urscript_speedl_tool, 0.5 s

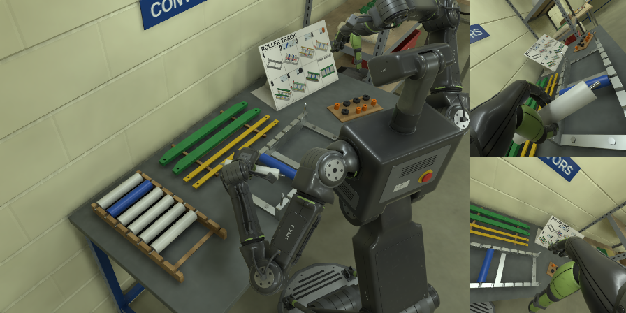R 333 634 1075, 0 100 0, -43 0 90, 96, tips 15 -12 123, 21 106 124, 4 106 125, -13 107 122, -28 104 102. L 59 988 953, 9 94 34, -24 35 -90, 32, tips 15 -23 124, 24 -70 125, 6 -70 125, -10 -43 56, -22 -42 51. Base. Camera 1156, 0 70 72, 100 0 0

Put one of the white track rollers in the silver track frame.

speedl(in_tool([0.000, 0.004, 0.001, 0.00, 0.00, 0.00]), a=5) # right
rq_move(0) # right
set_thumb([0.000, 0.000, 0.000]) # right
set_index([0.000, 0.000, 0.000]) # right
set_middle([0.000, 0.000, 0.000]) # right
set_ring([0.000, 0.000, 0.000]) # right
set_little([0.000, 0.000, 0.000]) # right
speedl(in_tool([0.101, -0.119, 0.158, -0.01, 0.29, 0.73]), a=5) # left
rq_move(210) # left
set_thumb([0.000, 0.000, 0.000]) # left
set_index([0.000, 0.000, 0.000]) # left
set_middle([0.000, 0.000, 0.000]) # left
set_ring([0.000, 0.000, 0.000]) # left
set_little([0.000, 0.000, 0.000]) # left
set_base([0.000, 0.000, 0.000])
